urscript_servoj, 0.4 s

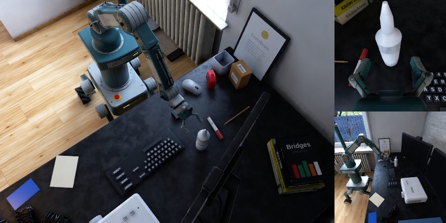R joints -8 44 105 0 -32 0, 690 97 126, 88 13 -46, 15 -99 0, 70. Camera 1114 -317 1435, -38 24 -89, 54 84 0
servoj([-0.1415, 0.7758, 1.8240, -0.0077, -0.5541, 0.0051])
rq_move(1)

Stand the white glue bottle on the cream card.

servoj([-0.1442, 0.8881, 1.6583, -0.0030, -0.5017, 0.0025])
rq_move(0)
